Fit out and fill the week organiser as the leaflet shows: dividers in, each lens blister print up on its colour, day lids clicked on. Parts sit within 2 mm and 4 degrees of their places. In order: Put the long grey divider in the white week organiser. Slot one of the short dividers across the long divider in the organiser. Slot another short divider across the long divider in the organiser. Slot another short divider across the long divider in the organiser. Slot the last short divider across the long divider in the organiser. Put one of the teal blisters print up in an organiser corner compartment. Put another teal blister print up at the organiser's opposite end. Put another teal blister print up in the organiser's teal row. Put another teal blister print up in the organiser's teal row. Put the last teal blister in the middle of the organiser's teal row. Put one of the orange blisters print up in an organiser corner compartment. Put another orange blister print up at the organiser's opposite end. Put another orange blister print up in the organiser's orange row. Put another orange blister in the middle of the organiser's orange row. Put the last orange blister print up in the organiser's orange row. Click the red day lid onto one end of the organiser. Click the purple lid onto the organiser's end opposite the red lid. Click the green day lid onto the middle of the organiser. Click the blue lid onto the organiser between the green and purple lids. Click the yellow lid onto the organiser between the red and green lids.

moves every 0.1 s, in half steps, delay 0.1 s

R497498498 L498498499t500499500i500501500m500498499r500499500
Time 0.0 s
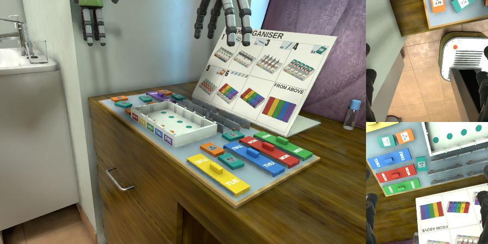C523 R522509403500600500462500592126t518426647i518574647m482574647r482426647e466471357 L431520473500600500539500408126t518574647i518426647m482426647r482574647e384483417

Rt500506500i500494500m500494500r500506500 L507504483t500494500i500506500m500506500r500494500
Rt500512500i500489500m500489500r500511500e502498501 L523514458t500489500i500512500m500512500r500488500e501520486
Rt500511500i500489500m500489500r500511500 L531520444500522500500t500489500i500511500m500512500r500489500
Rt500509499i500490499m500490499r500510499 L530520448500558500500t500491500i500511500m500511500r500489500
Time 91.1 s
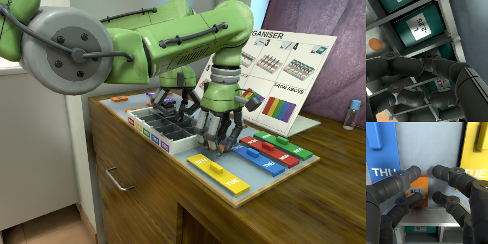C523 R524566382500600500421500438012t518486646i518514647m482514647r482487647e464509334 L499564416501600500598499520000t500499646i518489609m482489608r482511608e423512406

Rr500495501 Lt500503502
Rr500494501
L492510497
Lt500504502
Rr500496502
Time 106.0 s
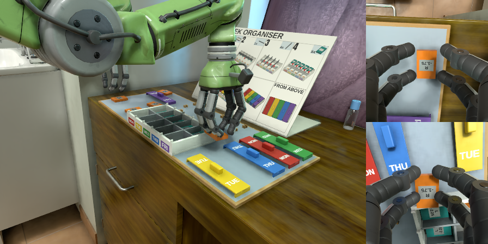C523 R524555385506599489408501461012t518486647i518514646m482517648r482483648e466505338 L445558471489599491440501580028t519522647i518478647m482479646r482521646e403504417

R439478505503592503500m500493497r500507497
R434490506501594504500m500492497
R431498506500594503500r500508497
R431504506498594504500m500491497r500509497
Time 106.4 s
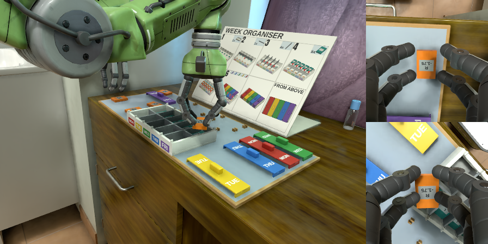C523 R511551386498600490403500525012t518486647i518514646m482517648r482483647e463505337 L445558471489599491440501580028t518522647i518478647m482479646r482521646e403504417

R436508505497590505500m500491496
R449514505495578504500r500510497
R463520503495562504500m500490496
R482514500497536503500r500511496
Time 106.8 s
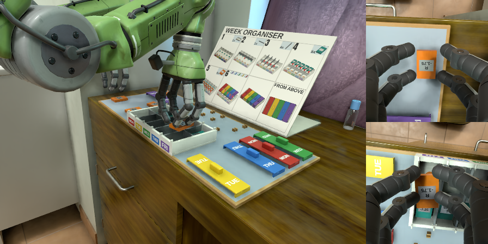C523 R499553388491599492434500575012t518486647i518514646m482517647r482483647e459509335 L445558471489599491440501580028t518522647i518478647m482479646r482521646e403504417

Rm500489496r500512496
R499500498
Rm500488496r500513496
Rr500513495
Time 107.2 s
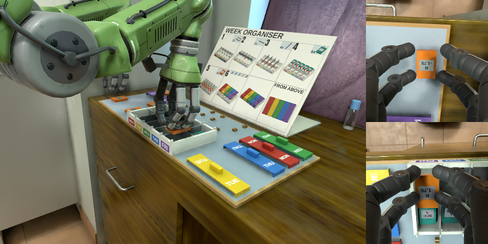C523 R498554388489599492442500582012t518486647i518514646m482517647r482483648e458510334 L445558471489599491440501580028t519522647i518478647m482479646r482521646e403504417

R499500498m500487495r500514495 L499502498
R499510498500498500500 L502514499503500500500
R499522498499498498500m500486495r500515494e499504498 L504528502
R499526498499498498500e497502497 L504532502
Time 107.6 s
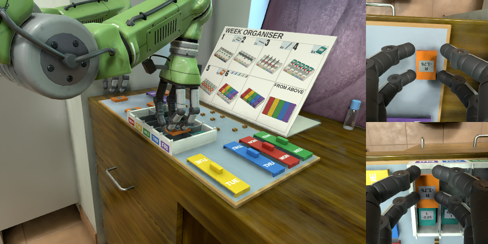C523 R498556388489599491442500581012t518486647i518514646m482517647r482483648e458511334 L445560471489599492440500580028t519522647i518478647m482479646r482521646e403504417

R499520498m500485494 L500528500
R499510498r500516493 L499520498
Rm500484494 L499512498
Rr500517493
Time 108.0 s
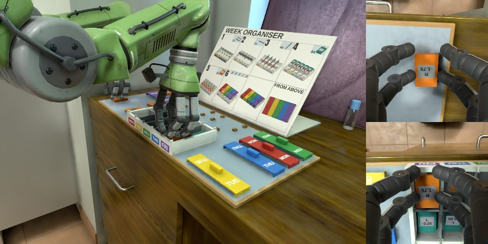C523 R498559388489599491441501581012t518486647i518514646m482517647r482483647e458512334 L446566471489599492440500580028t519522647i518478647m482479646r482521646e403507417

Rm500483493
hold
Rm500482492r500518492
hold
Rm500481492r500519492
R500500497503500500500
Rm500480491r500520491
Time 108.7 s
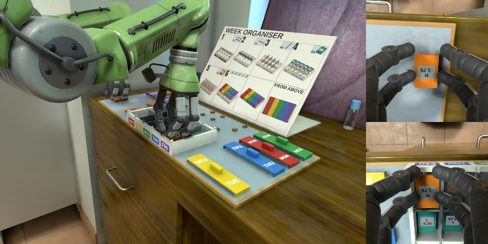C523 R498559388489599491441501581012t518486647i518514646m482517647r482483647e458512334 L446566471489599492440500580028t519522647i518478647m482479646r482521646e403507417

hold
Rm500479491
Rr500521490
Rt500497500i500503500m500481491r500519491 Lt500496500i500503500m500502501r500498501
Rt500492500i500509501m500487492r500513492 Lt500494500i500505500m500504501r500496501
Rt500487500i500514500m500494493r500506493 Lt500494500i500505500m500505500r500495500
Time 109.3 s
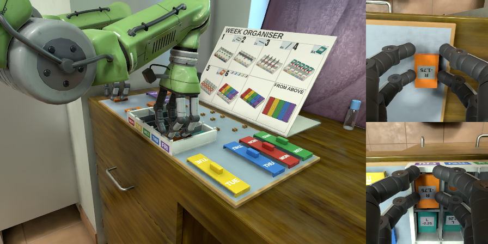C523 R498559388489599492441500581016t518484647i518515646m482517647r482483647e458512333 L446566471489599492440500580024t519520647i518480647m482479647r482521647e403507417

Rt500488500i500512500m500497494r500503494 Lt500495500i500505500m500506500r500494500
Rt500491500m500498496r500501496 Lt500495498i500506498m500507498r500493498
Rt500497500i500505500m500500498r500499498 Lt500492497i500511496m500513496r500487496
Ri500502500m500502500r500498499 Lt500501500i500501500m500503499r500497499
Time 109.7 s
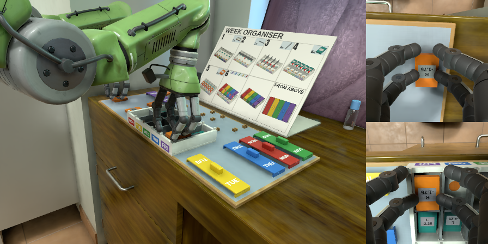C523 R498560388489599492441500581041t518471647i518528647m482518643r482482642e458512333 L446566471489599492440500580010t519513646i518487646m482483647r482517647e403507417

Rm500504501r500496501 Lt500503501m500504499r500496499
Rt500501500m500508503r500492503
Rm500508504r500492504 Li500498501m500505499r500495499
Rm500506503r500494503 Lr500494499
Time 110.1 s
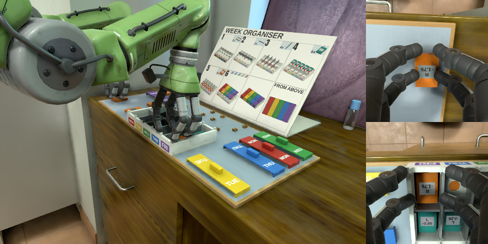C523 R498559388489599492441500581042t518471647i518529647m482524644r482476644e458512333 L446566471489599492440500580011t519514646i518487646m482483647r482517647e403507417

Lm500506498
Lr500493498
R502496499500496500500t500503500i500497500m500497500r500502501 Lm500507498
R520484496503480500500t500509500i500492500m500492500r500508500e505476503 L500494497m500508498r500492498e501502502
R545472491506460500500t500502500i500498500m500498500r500502500 L499482496
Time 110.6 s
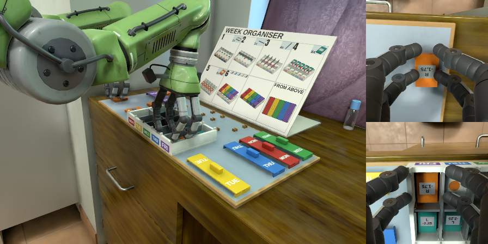C523 R498559388489599492439500579038t518473647i518528647m482526646r482473647e458511334 L446565471489599492440500580011t519514646i518486647m482483647r482517648e403508417

R579472488510440499500t500506498i500492498m500492498r500508498 L505454488m500509497r500491497
R603484482511424498500t500505500i500496500m500496500r500504500 L512436471500502500500
R616492479511416498500t500504500i500496500r500504500 L536436435
R621496478510414497500t500502501i500497501m500498501r500502501 L555456398500504500500m500510496r500490496
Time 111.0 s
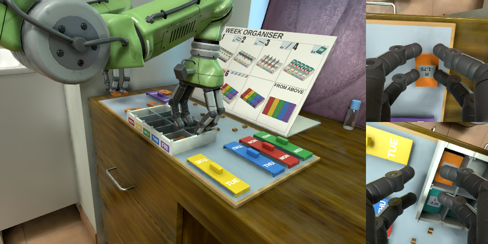C523 R513555386492599494414496552025t518480646i518521646m482520646r482480646e463506336 L447558469489599492440500580011t519514646i518486647m482483648r482517648e403504416

R619498479510416497500t500503499i500495499m500495499r500505499 L565478376498504501500
R621498481509416495500t500501500i500499500m500499500r500501500 L568492370498504501500m500511496r500489495
R621498481508414493500i500500501 L568500370
R616500482508416493500i500501501 L566502375497504500500m500512495r500488495
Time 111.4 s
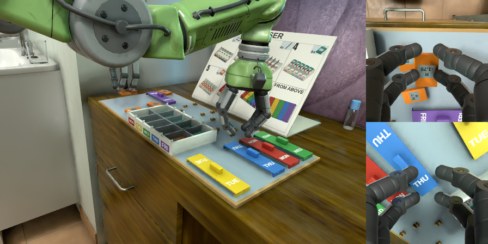C523 R541555381496600497401495486019t518483646i518518646m482517646r482483646e481499342 L461552443488599494443498582012t519514646i518486647m482483648r482517647e403499408

R598508485505428493500 L556510391
R573514487505444493500 L546516413m500513495r500487495
R539510493503468495500 L525512449m500514495
L507504481m500514494r500486494
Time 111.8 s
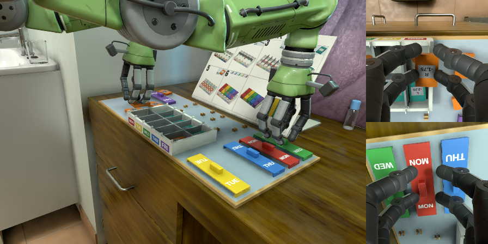C523 R558557379498600499416498446020t518482647i518518647m482518646r482482646e490496343 L471554425488599493444499583012t519514646i518486647m482483647r482517647e405498406

Lm500515494
L497498500499502498500r500485494
hold
Lm500516493r500484494
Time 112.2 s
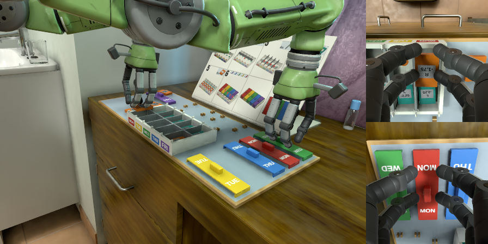C523 R560557378500600500419500441020t518482647i518518647m482518646r482482646e491496343 L473554422488599493444500583012t519514646i518486647m482483647r482517647e406498406

L499500498
Lm500517493r500483493
Lm500517493
Lm500518493r500482493
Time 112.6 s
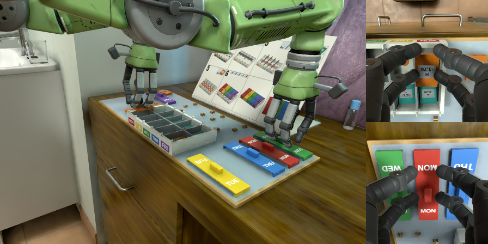C523 R560557378500600500419500441020t518482647i518518647m482518646r482482646e491496343 L473555422488599493445500583012t519514646i518486647m482483647r482517647e406498406

Lm500518492
Lr500481492
Lm500519492
Lr500480491
L497506503500498500500m500520491
L495518504502498499500r500479491
L497524503502498499500m500521491
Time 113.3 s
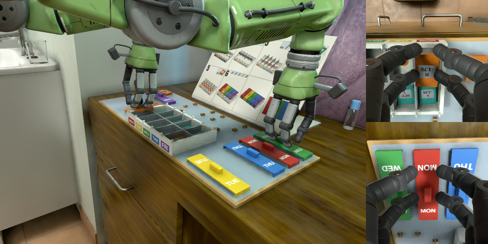C523 R560557378500600500419500441020t518482647i518518647m482518646r482482646e491496343 L473555423488599493444500583012t519514646i518486647m482483647r482517647e406499406

L497524500r500478490
L497516500m500522490
L497506500500500497500r500477490
L497500500
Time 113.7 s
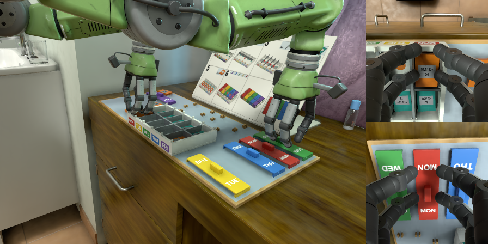C523 R560557378500600500419500441020t518482647i518518647m482518646r482482646e491496343 L473560423489599493443500582012t519514646i518486647m482483647r482517647e405501406

Lm500523489r500476489
hold
Lm500524489r500475489
Lt500504500i500496500m500521489r500478489
Lt500509501i500490500m500515491r500484491
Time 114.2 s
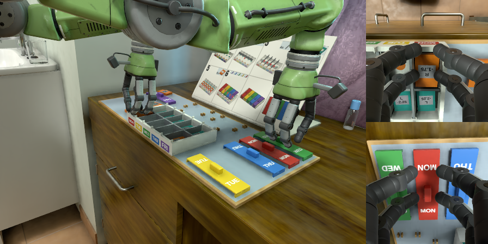C523 R560557378500600500419500441020t518482647i518518647m482518646r482482646e491496343 L472560423490599493443500582013t519515646i518485647m482483647r482517647e405501405

Lt500514500i500486500m500507492r500491492
Lt500512500m500506493r500494493
Lt500511501i500491501m500504495r500496495
Lt500503500i500492501m500503497r500498497
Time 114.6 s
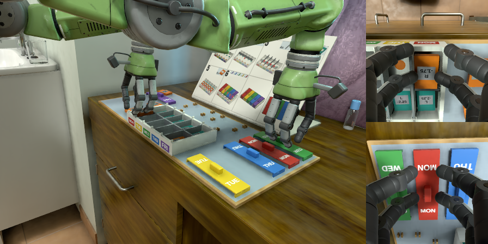C523 R560557378500600500419500441020t518482647i518518647m482518646r482482646e491496343 L472560423490599493443500582040t518529647i518473646m482481643r482518643e405501405

Li500497500m500501499r500499499
Lt500499500m500499501r500501500
Lt500499500i500501500m500497502r500503501
Lm500493503r500507503
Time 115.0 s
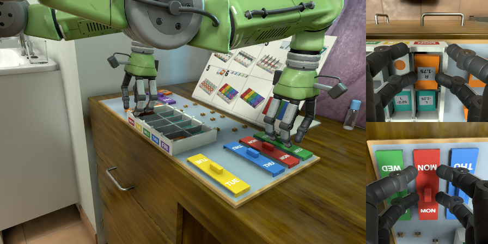C523 R560557378500600500419500441020t518482647i518518647m482518646r482482646e491496343 L472560423490599493443500582043t518530647i518470647m482481643r482519642e405501405

Lm500492503r500509504
Lm500493502r500507503
hold
Lm500498501
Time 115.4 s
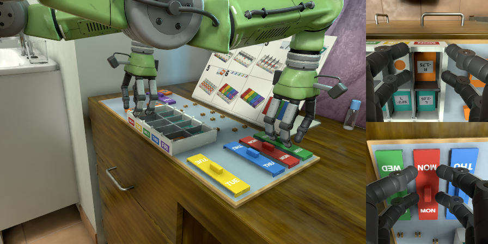C523 R560557378500600500419500441020t518482647i518518647m482518646r482482646e491496343 L472560423490599493443500582042t518529647i518471647m482473646r482527646e405501405

L497500500r500501500
Lr500501500
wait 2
L497484500503478500500
L498472501507454499500r500501500
L501466502511428498500
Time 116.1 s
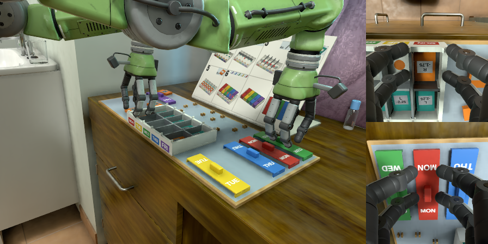C523 R560557378500600500419500441020t518482647i518518647m482518646r482482646e491496343 L472558423490599493436499576042t518529647i518471647m482471647r482528646e404500405

L505472503513410497500e495492497
L512484508512398495500e500502500
L516496513510398494500e503504500
L513506510508410493500
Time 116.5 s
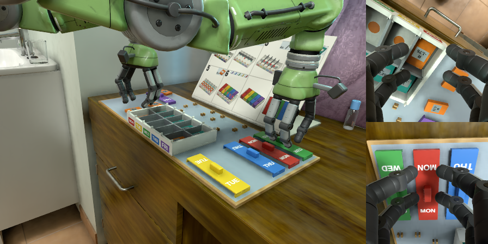C523 R560557378500600500419500441020t518482647i518518647m482518646r482482646e491497343 L474554424495600497405496531042t518529647i518471647m482471647r482529646e403499405

R498498501 L507512505505428493500
L501510502503458495500
L497504500502484499500
hold
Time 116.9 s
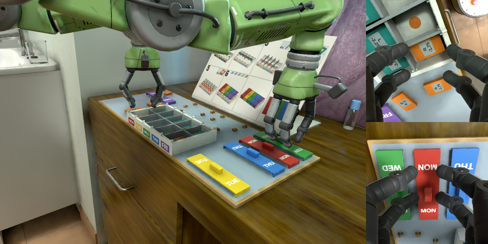C523 R560557379500600500419500441020t518482647i518518647m482518646r482482646e491496343 L476556425500600500402500481042t518529647i518471647m482471647r482529646e402498405

hold
Lt500499500
Lt500493502i500503502m500503502r500496502
Lt500470502i500506506m500506506r500492507
Lt500451495i500510508m500510508r500488508
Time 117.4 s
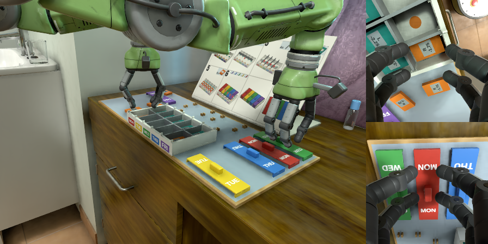C523 R560557379500600500419500441020t518482647i518518647m482518646r482482646e491496343 L476556425499600500402499480039t519527647i518471647m482471647r482528647e402498405

Lt500444484i500519505m500519505r500481505
Lt500461483i500514502m500514502r500487502
Lt500478487i500512500r500493500
Lt500483487i500517499m500505500r500496500
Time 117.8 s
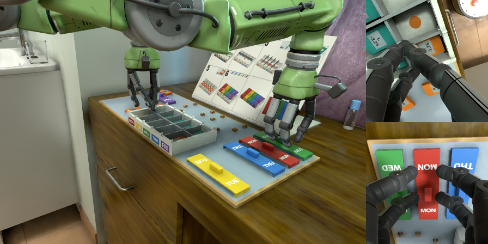C523 R560557379500600500419500441020t518482647i518518647m482518646r482482646e491496343 L476556425499600500402499480000t519478644i518470657m482487655r482512655e402498405

Lt498490491i500518496m500505497r500495497
Lt491500496i500530482m500507486r500493486
Lt487513501i500523465m500503467r500497467
Lt485521502i500517457m500499459r500504459
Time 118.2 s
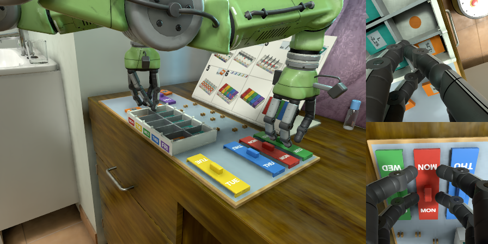C523 R560557379500600500419500441020t518482647i518518647m482518646r482482646e491496343 L476556425499600500402499480000t514482644i518475652m482494647r482506647e402498405

Lt491518502i500508463m500496470r500505468
Lt496509500i500497482m500495484r500503486
Lt498503500r500503497
Li500499498m500498497r500501497
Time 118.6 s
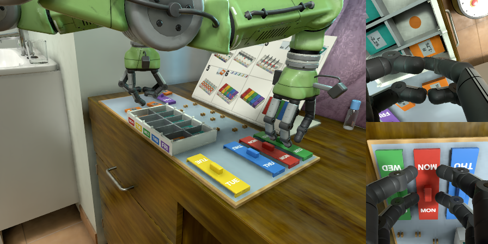C523 R560557379500600500419500441020t518482647i518518647m482518646r482482646e491496343 L476556425499600500402499480000t501501646i518488611m482490610r482510611e402498405

L497500500t499500500i500500498r500501497
L493510492t500499500
L490522482
L491530484
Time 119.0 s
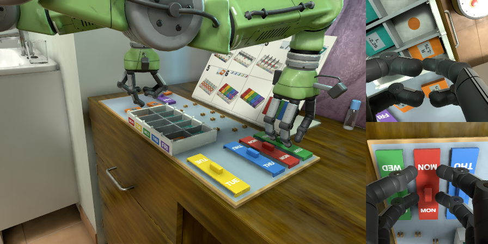C523 R560557379500600500419500441020t518482647i518518647m482518646r482482646e491496343 L476557424499600500402499480000t500501646i518488609m482489608r482511608e402499404

L495528494t500499501i500501500
L497526500
L498522501
L499518498
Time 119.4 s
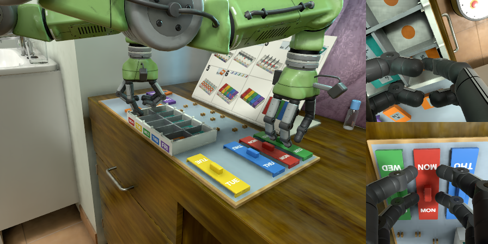C523 R560557379500600500419500441020t518482647i518518647m482518646r482482646e491496343 L475563423499600500402499480000t500500647i518489609m482489608r482511608e400501404

L499514498
L497510500t500501500
L494510502
hold
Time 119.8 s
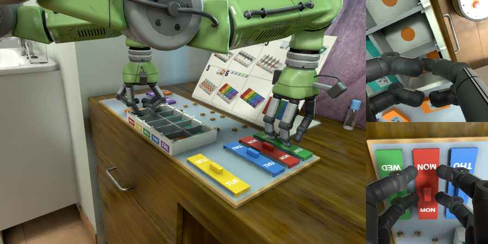C523 R560557378500600500419500441020t518482647i518518647m482518646r482482646e491496343 L475564423500600500402500480000t500498645i518489609m482489608r482511608e400502404

L495508504
Lt500504502
L493506504
Lt501505503
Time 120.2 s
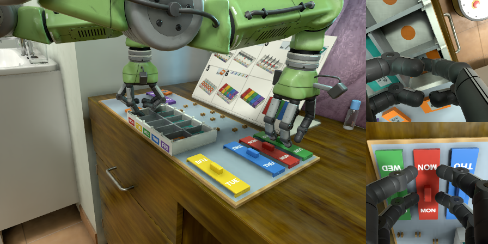C523 R560557378500600500419500441020t518482647i518518647m482518646r482482646e491496343 L475565423500600500402500480000t500498645i518489609m482489608r482511608e400502404

L493508504
L493508504t500506503
L491508505t500507503
hold
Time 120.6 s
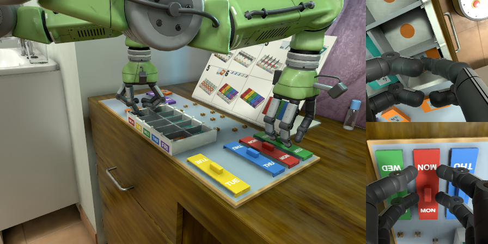C523 R560557378500600500419500441020t518482647i518518647m482518646r482482646e491496343 L475564424500600500402500480000t501497645i518489609m482489608r482511608e400502404

L491508505t499508504
hold
L491508505t498509504
L491508505
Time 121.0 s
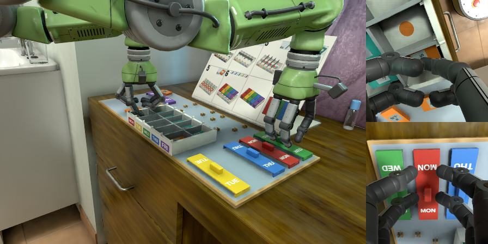C523 R560557378500600500419500441020t518482647i518518647m482518646r482482646e491496343 L474564425500600500402500480000t501497646i518489609m482489608r482511608e400502404

Lt499510504
L490508503t499510504
L490508503t499510504
L491504502t499510504
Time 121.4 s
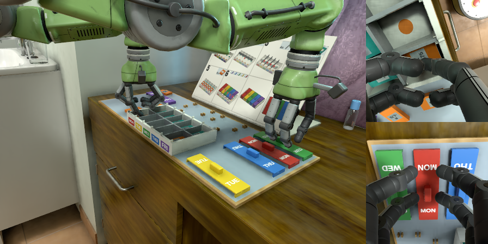C523 R560557378500600500419500441020t518482647i518518647m482518646r482482646e491496343 L474564425500600500402500480000t500498646i518489609m482489608r482511608e400502404

L494496502t499511504
L498482501
L504470502
L505462515t501497499
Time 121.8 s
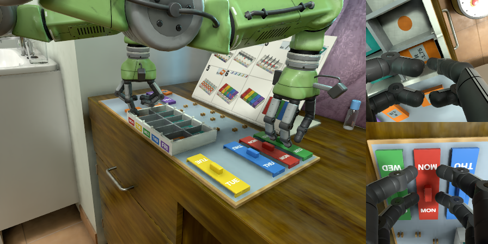C523 R560557379500600500419500441020t518482647i518518647m482518646r482482646e491496343 L474561426500600500402500480004t499509650i518489609m482489608r482511608e400501404

L500464531t501492497
L497476545
L496488551t500496498
L496496535t500498499
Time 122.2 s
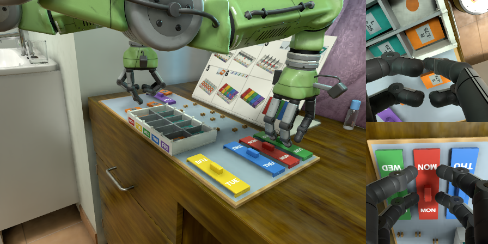C523 R560557378500600500419500441020t518482647i518518647m482518646r482482646e491496343 L474556433500600500402499480000t500501647i518489609m482489608r482511608e402499405

hold
L498500501
hold
hold
Lt503511504i500497511m500496511r500503511
